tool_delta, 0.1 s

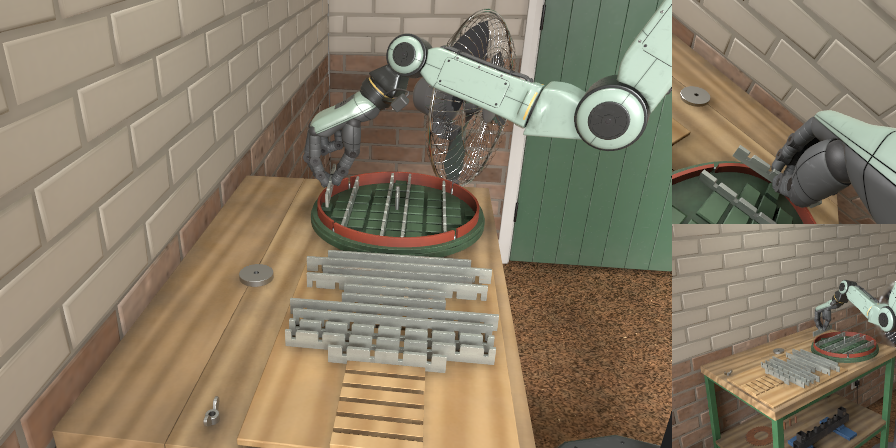R -10 432 1075, -6 100 1, -99 -6 10, 0, tips 19 48 147, 30 67 150, 8 67 149, -14 51 67. Base. Camera 514, 0 44 90, 100 1 0

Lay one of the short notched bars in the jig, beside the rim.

R480498506500499503500t500515494i498492497m500492496r500499500 B500500500
